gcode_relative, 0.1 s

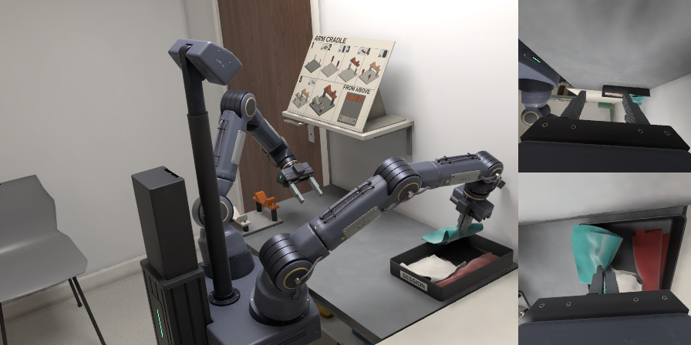R 646 -245 106, 0 33 -94, 0 -94 -33, 3. L 429 207 135, 0 -81 -59, 100 0 0, 66. Base. Camera -580 -1269 913, 46 82 -35, 85 -52 -11

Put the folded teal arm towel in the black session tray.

T1 G91 G1 X-0.2 Y-4.1 Z-3.2 A0.9 B0.2 C-0.2 S3.1
T2 G91 G1 X-0.1 Y-0.3 Z0.1
